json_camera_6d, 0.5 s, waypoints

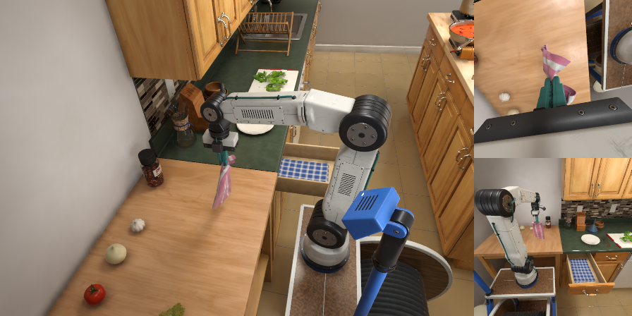R -48 12 1111, 7 75 66, 96 14 -26, 3. Camera 1924, -8 -75 -66
{"arm": {"position": [-0.048, 0.012, 1.111], "rotation": [0.284, -0.648, 0.707, 0.956, 0.138, -0.259], "gripper": 0.003}}

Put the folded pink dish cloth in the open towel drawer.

{"arm": {"position": [0.076, -0.092, 1.227], "rotation": [0.276, -0.653, 0.705, 0.958, 0.128, -0.257], "gripper": 0.004}}
